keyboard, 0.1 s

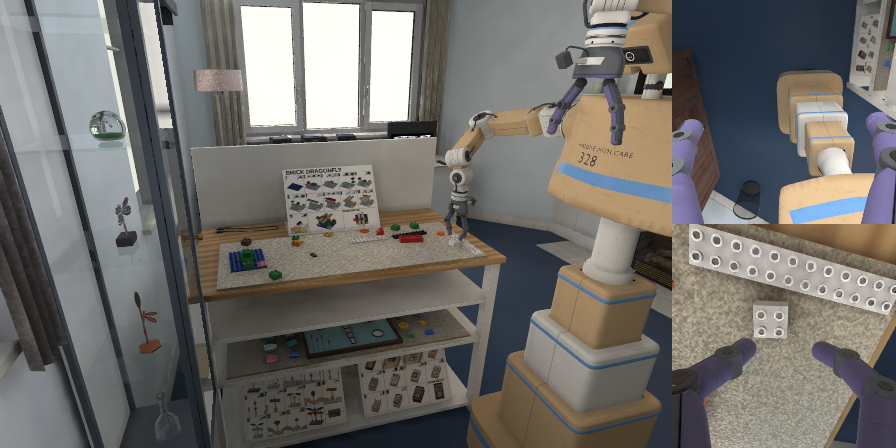R 472 578 1405, 0 100 0, 43 0 -90, 44, tips 0 -30 146, 0 30 147. L 471 96 745, -4 100 -1, -24 0 97, 126, tips 0 75 146, 0 -74 147. Base. Camera 641, 0 35 94, 100 1 0

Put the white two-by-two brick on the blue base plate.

L> d1
